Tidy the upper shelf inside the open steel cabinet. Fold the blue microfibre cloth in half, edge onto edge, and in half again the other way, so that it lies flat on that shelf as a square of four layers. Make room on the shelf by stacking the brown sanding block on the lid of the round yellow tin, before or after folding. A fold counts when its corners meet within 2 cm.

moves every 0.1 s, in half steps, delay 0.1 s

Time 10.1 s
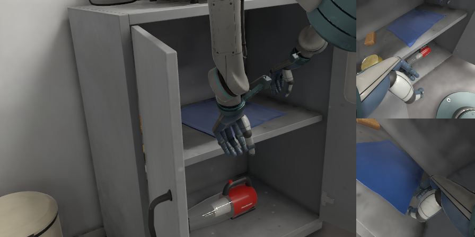C521 R585602563500600500437500578029t515525622i521570623m504570623r488570620l472573607e634488501 L538607466537591481530468410030t515475622i521430623m504430623r488429620l473428608e523474423

L516520570484502511500e510538528
L505514576490498517500e514536525
L497508582496492524500e515536525
L488500589504486528500e519532524
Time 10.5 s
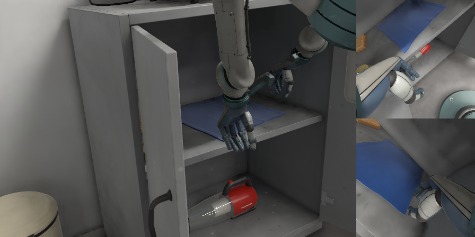C521 R585603563500600500437500578029t515525622i521570623m504570623r488570620l472573607e634488501 L541611481528591471533462413030t515475622i521430623m504430623r488429620l473428608e524483429

L483490594512484528500e519530522
L483484592516482527500e518528518
L480478589519480524500e517526516
L481474580523482521500e514522513
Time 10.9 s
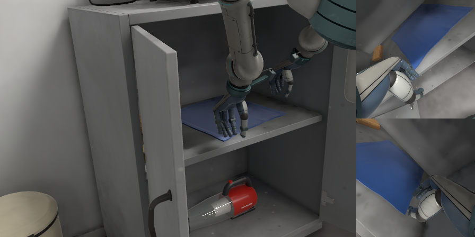C521 R586602563500600500437500578029t515525622i521570623m504570623r488570620l472573607e634488501 L536609504511598483552480417030t515475622i521430623m504430623r488429620l473428608e527491434

L484472569522482519500e513518511
L487476556521484515500e510516507
L491480540515490510500e508512506
L493488525510494505500e502506501
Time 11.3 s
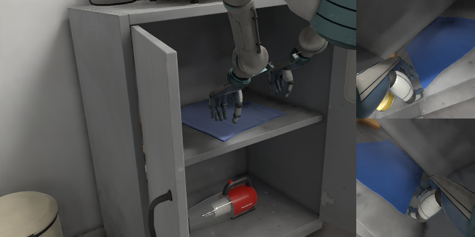C521 R585603563500600500437500578029t515525622i521570623m504570623r488570620l472573607e634488501 L533604516502600497561496421030t515475622i521430623m504430623r488429620l473428608e529495435

L497492511
hold
L500500500
hold
hold
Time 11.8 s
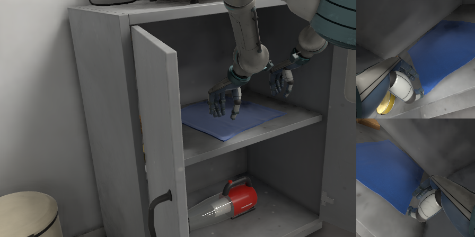C521 R586602563500600500437500578029t515525622i521570623m504570623r488570620l472573607e634488501 L532602518500600500563500422030t515475622i521430623m504430623r488429620l473428608e529495436

hold
R500498500
Re508504498 L500498500e499502498
Le499502496
Re505506496 Le498504494
R500498500500498500500e505504494 Le496506495
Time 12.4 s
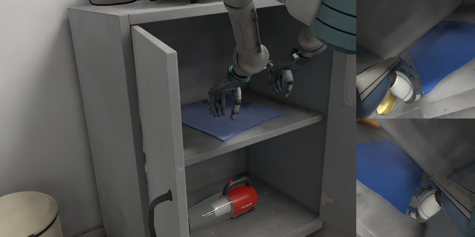C521 R586602563500600500438500578029t515525622i521570623m504570623r488570620l472573607e635489500 L533602518500600500563500422030t515475622i521430623m504430623r488429620l473428608e529496435

Re506506492 Le496508493
Re506508492 Le498508492
Re507510490 Le497510490
Re507510490 Le495512489
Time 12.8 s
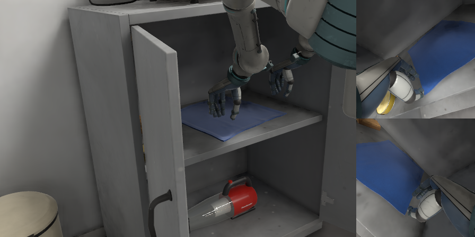C521 R586602563500600500437500578029t515525622i521570623m504570623r488570620l472573607e636490499 L532602518500600500563500422030t515475622i521430623m504430623r488429620l473428608e529497434

Re509512487 Le495514489
Re511514487 Le497514488
Re511516487 L502498499501500502500e496516487
R500498500e511516487 Le494516487
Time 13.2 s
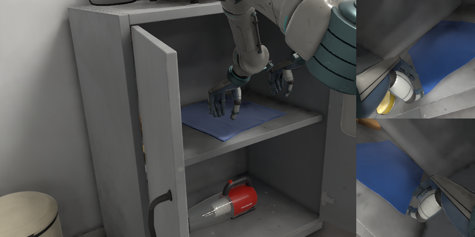C521 R585602563500600500437500578029t515525622i521570623m504570623r488570620l472573607e639494496 L532602518500600500563500422030t515475622i521430623m504430623r488429620l473428608e528501431

Re511516487 Le496518487
Re511518487 L500500500e496518487
Re511520487 Le496520487
Re511520487 Le496520487
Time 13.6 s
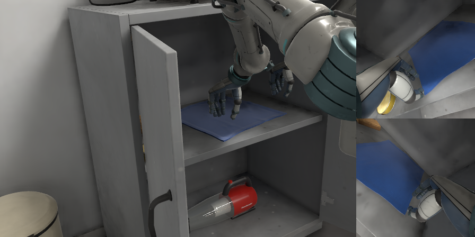C521 R585602563500600500437500578029t515525622i521570623m504570623r488570620l472573607e640496494 L532602518500600500563500422030t515475622i521430623m504430623r488429620l473428608e527504429

Re510520485 Le496520487
Re510522485 L500500500e496522487
Re510524485 Le496524487
Re510524485 Le496524485
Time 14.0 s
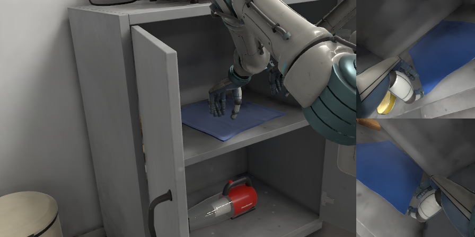C521 R585602563500600500437500578029t515525622i521570623m504570623r488570620l472573607e643501491 L532602518500600500563500422030t515475622i521430623m504430623r488429620l473428608e526509426

R500500500e511524487 Le496524487
Re511524487 L502500499e496524487
R500500500e511524487 Le496524487
Re509522489 L500502500e497522490
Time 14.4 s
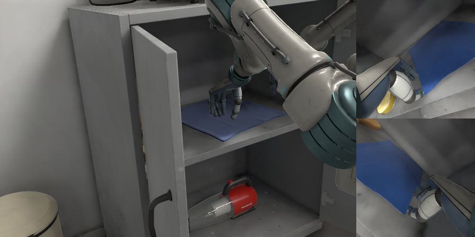C521 R585602563500600500437500578029t515525622i521570623m504570623r488570620l472573607e645506487 L532602518500600500563500422030t515475622i521430623m504430623r488429620l473428608e525514423

Re506518492 Le500516492
R500502500e504514493 Le500512494
Re503512495
hold
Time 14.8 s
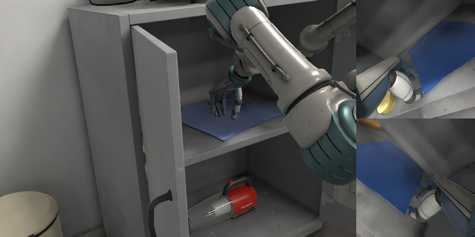C521 R586602563500600500437500578029t515525622i521570623m504570623r488570620l472573607e646510485 L532602518500600500563500422030t515475622i521430623m504430623r488429620l473428608e525518421

L500502500
hold
hold
hold
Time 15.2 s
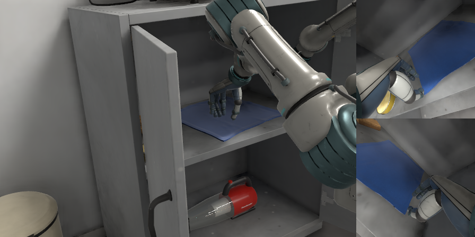C521 R585602563500600500437500578029t515525622i521570623m504570623r488570620l472573607e647511485 L532602518500600500563500422030t515475622i521430623m504430623r488429620l473428608e525518421

hold
R500526500 L496524501
R498550501 L493550504e496526514
R496562501500502500500 L492562509499502498500
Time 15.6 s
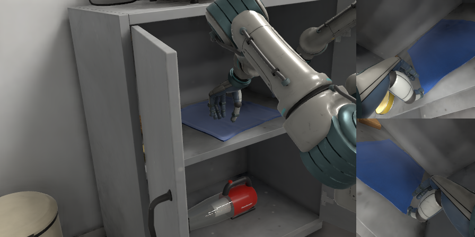C521 R585608563500600500437500578029t515525622i521570623m504570623r488570620l472573607e645513487 L532608518500600500563500422030t515475622i521430623m504430623r488429620l473428608e525521423

R496556499 L491558507
R499546498 L495544504
R500534500 L498534501
R500530500 L500530500
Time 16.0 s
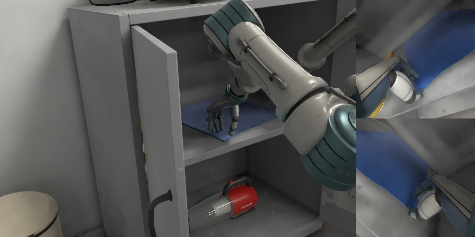C521 R585618563500600500438500578029t515525622i521570623m504570623r488570620l472573607e642517490 L531618519501600500562499422030t515475622i521430623m504430623r488429620l473428608e525526426

R500526500 L498528501
R500518500 L500518500
Ri500501500
hold
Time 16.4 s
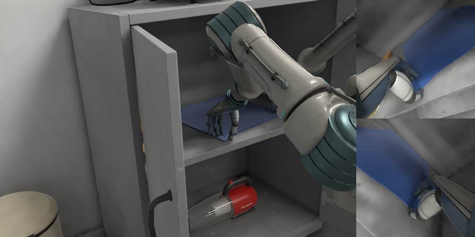C521 R585619563499600501438499578029t515525622i521569623m504569622r488570620l472573607e641518491 L530620520500600501562501422030t515475622i521431623m504431622r488429620l473428608e526527427

Ri500502500 Lm500498501
Rt500506500i500495500m500497501r500494500l500492500 L500512500t500494500i500507500m500504501r500506500l500502500
R502508499 L500506500
R502502499i500494499m500496500r500494500 L502502499i500508499m500504500r500507499l500502500
Rt500506500i500493499m500495500r500494500l501496500 L501502498t500495500i500506499m500505500r500507499l500503500
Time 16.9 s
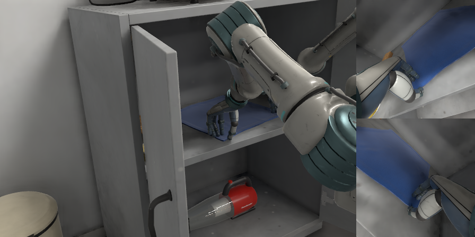C521 R585619563500600501438499578023t515529622i521566623m504567623r488566620l472567608e641518491 L530620520500600501562501422022t515471622i521435623m504434623r488433620l473429608e526527427

Rt500505500m500495500r500494500l501497500 Lt500495500i500505499m500505500r500506500l500503500
R501502498t500505500i500497500r500494500l500497500 Lt500495500m500505500r500504500
Rt500505499i500498499m500496500r500494500l500497500 Lt500496500i500503499m500505500r500504500l500503500
Rt500505499i500495499m500496500r500494500 Lt500495500i500501500m500504500r500505500l500504500
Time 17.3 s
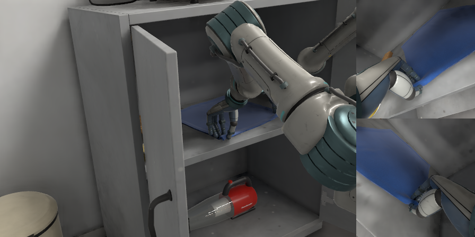C521 R585619563500600501438499578011t515535622i521560622m504562623r488559620l473562607e641517491 L530620520500600500562500422011t515466622i521441622m504440623r488441619l473432608e526526426

Rt500505500i500499500m500496500r500494500l500497500 Lt500494499m500504500r500505500l500506500
Rt500505500i500501500m500496500r500494500 Lt500493499m500504500r500505500l500507500
Rt500505500i500497499m500496500r500495500l500497500 Lt500493499i500503499m500505500r500505500l500507500
Rt499506499m500495500l500497500 Lt500493499i500505499m500505500r500505500l500507499
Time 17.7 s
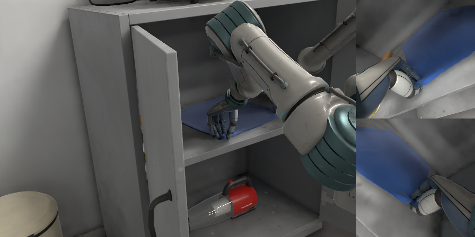C521 R585619563500600501438500578004t516539623i521559622m504557623r487551620l472559607e641517490 L530620519500600500562500422007t515464623i521440622m504444623r487446619l473439608e526526426

R500500500t499507499i500497499m500495500l500497500 L499500498t499493499i500503499m500506499r500504500l500506499
R500484492498500499500i500502501m500495500l500496499 L499484490t499495499i500499500m500502499r500503500e492490488
R497466482495500497500t500503499m500493500l500495499 L499466482t499498499i500504499e490476478
R495452476495500497500m500492498l500495499 L499452475l500504499e490466472
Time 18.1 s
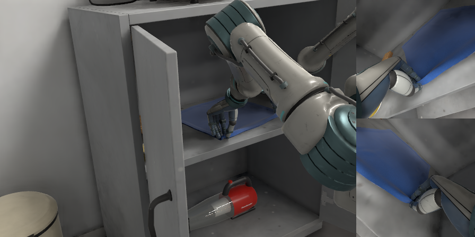C521 R585617561501600499438501578001t515540624i521559622m504555624r488548620l472554607e642515488 L530617518501600500562499422002t515461623i521442622m504445624r487452620l473447607e524524424

R499450473494500495500i500496499m500493498 L498450471m500502499e491464467
R501452468494500493500 L501452466i500505499e491464463
R501452460492500494500i500496499 L503452460e492460459
R504452449492500494500t500504498 L504452449i500505499e492456452
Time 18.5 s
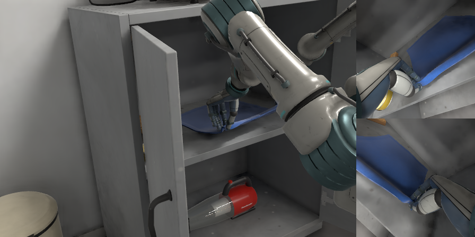C521 R585606555504600495438507578001t515538624i521557622m503551624r488548620l472550606e643507481 L530607511501600500562500422002t515462623i521445621m504445624r487453619l473450606e523515416

R506454442492500494500i500497499 L508456440e491458446
R510456439492500494500 L509458437i500505498e492460442
R508460441492500494500 L510460441t500495498i499502499m500502499e494464443
R507468452492500494500i500504501 L509466452t501484494i499507498m500505498e497474453
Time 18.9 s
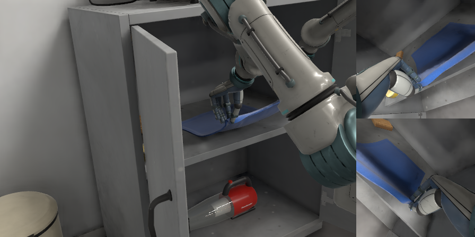C521 R586597544507599490439512578000t515537623i521555621m503550624r488548620l472550606e645501473 L532598500501600500562500422002t515463623i522446621m504445624r487453619l473450606e521508406

R505476465494500495500 L504476463t503474487i498513495m501508496e496482464
R503488482 L503488480t504467482i498517493m501510495e497492482
R501496496t500511496i499503501m501495498r500502500l500502500
Rt502522491i499496499m502492496
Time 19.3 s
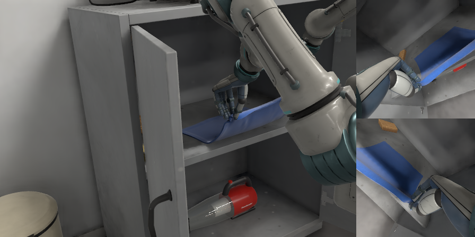C521 R587592536510599487439517578002t515538623i521559622m503550624r488548620l472550606e647497467 L533592492501600500562500422000t515461623i522447621m504446623r487453619l473450606e521504398

Rt504531484i499489497m502489494 Lt502467482m501510496
Rt503531483i499487496m501487494 Lt502467482
R500500500t503530483m500486493r500499500l500499500
Ri500488496 Lt502466482
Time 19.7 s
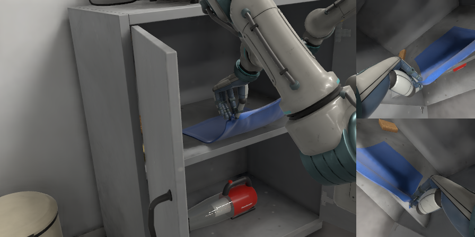C521 R587592536510599487439517577000t519542622i520558622m508553625r488550620l472552606e647497467 L533592492501600500562499422000t518461623i526448620m505448623r487453619l473450606e520504399

hold
Ri500487496
Li493516493m499510495
hold
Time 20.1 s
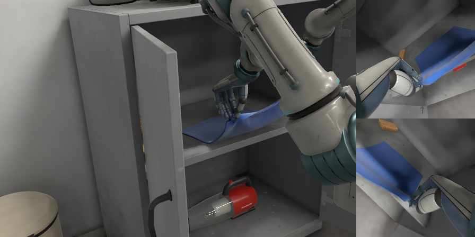C521 R587592536510599487439517577000t519544622i521559622m504551625r488549620l472551606e647497467 L533592492501600500562499422000t518461623i527448621m505448623r487453619l473450606e521504399

Rt501529483r500499500
Li497518492
Lt504466482
R497502505 L495502506
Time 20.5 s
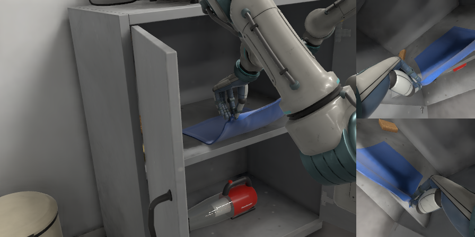C521 R587592536510599487439517577000t519544622i521559622m504551625r488548620l472551606e647497467 L533592492501600500562499422000t515460623i521446621m502449623r487453619l473450606e520504399

R487508520502500501500 L484508523
R476514538506500505500 L473514543500502500500
R471518550508502506500 L466516556
R466518556510504507500 L463516561500502500500e484538540
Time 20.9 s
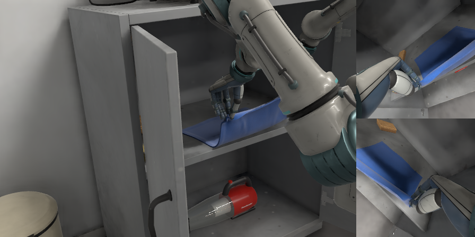C521 R585593540509599489439515578000t519544622i521559622m504551625r488548620l472551606e644499470 L530594497501600499562499421000t515460623i520446621m502449623r487453619l473450606e520506402

R466518556510502507500 L464518562502502501500e484542540
R466520556510502507500 L462520563502502501500
R467524553511502509500 L461522561502504499500
R468524549509502508500 L464524556
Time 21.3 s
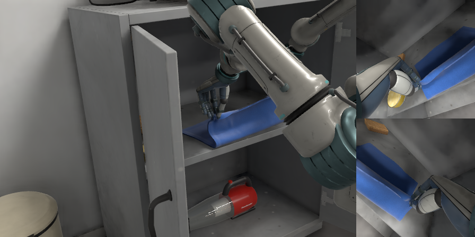C521 R577597552504600495440506580000t519544622i521559622m504551625r488548620l472551606e638504478 L522598510500600500561500420000t515460623i520446621m502449623r487453619l473450606e517515411

R474524541506502505500 L470524546
R476524534 L476522538
R478524531 L476522534e496536524
R479524529 L478524531e496538524
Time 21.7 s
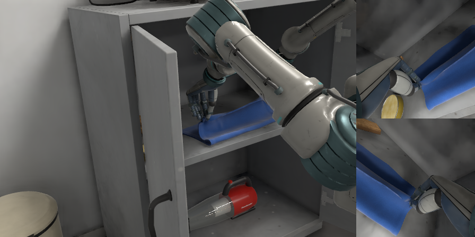C521 R570603562500600499440501580000t519544622i521559622m504551625r488548620l472551606e631512486 L514604521501600500559499420000t515460623i520446621m502449623r487453619l473450606e516526420

R479528529 L478528531
R481528528 L478528531
R481528526 L477528529
R481528526 L479528529
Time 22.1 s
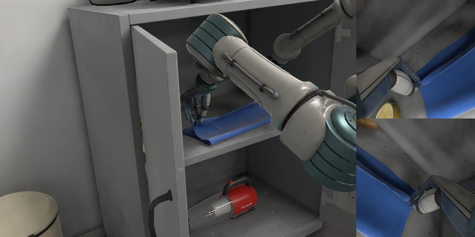C521 R567609568501600499440501580000t519544622i521559622m504551625r488548620l472551606e628518490 L510609527501600500560499420000t515460623i520446621m502449623r487453619l473450606e517532424

R482526524 L481524526
R487520518 L485520521
R493510510 L491510513
hold
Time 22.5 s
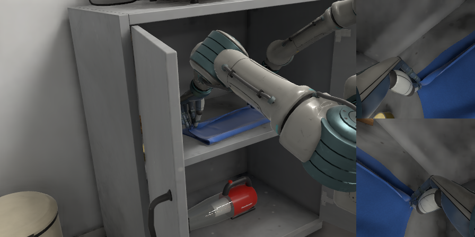C521 R563614573501600499440501580000t519544622i521559622m504551625r488548620l472551606e624525494 L506615533501600500559499420000t515460623i520446621m502449623r487453619l473450606e518540428

hold
hold
hold
Rt501527485i499487496m501489494r500501500l501499500 Lt505468483m503509496r500499500
Rt499513492i499495498m500500497r499509501l499506501 Lt503481490i501509497m502501498r499493501l498493502
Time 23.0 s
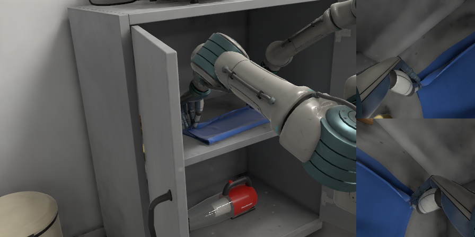C521 R562614573500600500440500580000t519544622i521559622m504551625r488548620l472551606e624525494 L506615533500600500559500420000t515460623i520446621m502449623r487453619l473450606e518541429

Rt497491499i500508501m499512500r499518501l499518502 Lt501503497i501493501m501488500r499483501l498485502
Rt496477501i500513501m498520499r499523500l501519501 Lt500515499i501485502m500486500r499481500l501484502
Rt496474501i500514500m500517499r501516500l500516500 Lt499516499i500484501m501487499r501488499l501486500
Rt498483501i500508500m500513498r501507499l500510499 Li500489501m500490500r501492499l501492500
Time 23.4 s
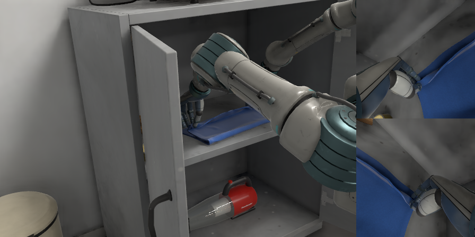C521 R562614573500600500440500580013t517537621i521566623m504562624r486565621l471566608e624525494 L506615533500600500560500420009t516463621i521439622m504439623r486438620l471437608e518540429

Rt500494500m500505499r501504499l501505500 Lt500505500i500497500m500495500l500495500
hold
R497500503l501501500 L497500503
R490502515l500501500 L490502515t500499500l500499500
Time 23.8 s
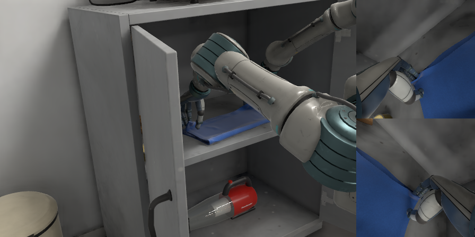C521 R562614573500600500440500580039t515520622i521575623m504574623r488574620l472575608e624525494 L506615533500600500560500420031t515476622i521429623m504430623r487430619l472429608e518540429

R481504526 L483502528
R478500531 L478498531
R481484526 L481484526
R487458518 L485460519
